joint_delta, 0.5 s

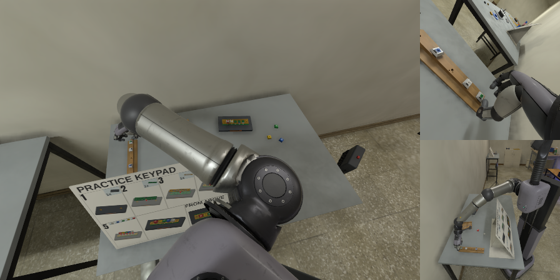R joints 97 -8 -21 56 -96 46 71, 620 -99 38, 0 0 -100, 60 80 0, 17, tips 14 19 91, 14 60 91, 5 36 62, -8 34 56. Torso joints 840. Base. Head -50 60. Camera 95 -52 677, 33 -39 -86, -76 -65 0

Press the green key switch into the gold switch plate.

R456508497452498497505491t501505499i501495499m500500499r500500498 B500500500
